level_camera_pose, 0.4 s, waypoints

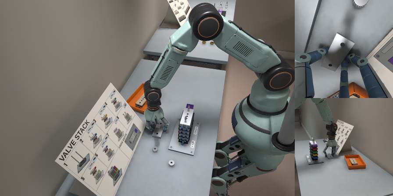R -15 871 704, 1 100 0, -95 0 31, 25, tips 0 -49 146, 5 4 146, -4 4 146. Base. Camera 887, -4 68 73, 100 6 0
R496718426501600500405500531025t500500500i500500500m500500500 B500500500

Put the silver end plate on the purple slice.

R504687423503600499405503532042t500547482i459475445m542474444
